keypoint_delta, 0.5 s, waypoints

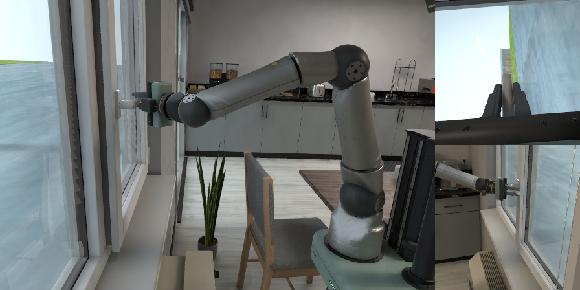R -215 129 881, -75 1 66, 2 100 1, 17. Camera 1447, 1 27 96, 100 -4 0

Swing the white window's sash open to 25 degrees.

R654499571464513443463480442
